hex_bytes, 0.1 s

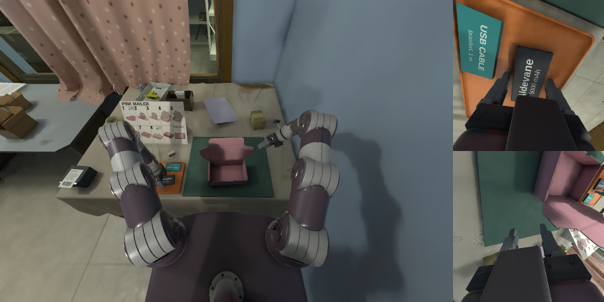R 220 714 544, -53 84 11, -79 -44 -43, 48. L -385 852 390, 0 100 0, 12 0 -99, 75. Base. Head 0 54. Camera 1624, 0 81 58, 100 0 0

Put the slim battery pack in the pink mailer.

8008008008008008007E18017FA7FD7F6802800777800800800800800
